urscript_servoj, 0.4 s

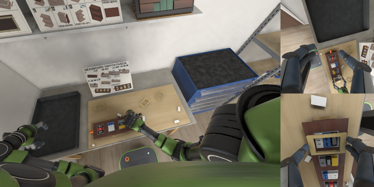R joints -40 -8 92 -30 -55 -129, 396 -15 86, 0 0 -100, -100 0 0, 96, tips 0 -57 146, 12 56 146, -12 56 146. L joints 58 -6 139 45 -102 121, 336 464 380, 20 14 -97, 93 -33 14, 59, tips 0 39 145, 12 -38 147, -12 -38 146. Torso joints 840. Base. Head -14 59. Camera 98 -15 1010, 50 -12 -86, -24 -97 0
servoj([-0.6993, -0.1453, 1.6058, -0.5276, -0.9601, -2.2489]) # right
rq_move(61) # right
set_thumb([0.000, -0.057, 0.146]) # right
set_index([0.012, 0.056, 0.146]) # right
set_middle([-0.012, 0.056, 0.146]) # right
servoj([1.0197, -0.1121, 2.4208, 0.7895, -1.7807, 2.1117]) # left
rq_move(135) # left
set_thumb([0.000, 0.039, 0.145]) # left
set_index([0.012, -0.038, 0.147]) # left
set_middle([-0.012, -0.038, 0.146]) # left
set_torso([0.840])
set_base([0.000, 0.000, 0.0000])
set_head([-0.2426, 1.0288])

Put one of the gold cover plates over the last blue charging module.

servoj([-0.6964, -0.1422, 1.5738, -0.5456, -0.9310, -2.2304]) # right
rq_move(91) # right
set_thumb([0.000, -0.051, 0.147]) # right
set_index([0.012, 0.051, 0.147]) # right
set_middle([-0.012, 0.050, 0.147]) # right
set_thumb([0.000, 0.039, 0.146]) # left
set_middle([-0.012, -0.038, 0.147]) # left
set_base([0.000, 0.000, -0.0003])
set_head([-0.2398, 1.0290])
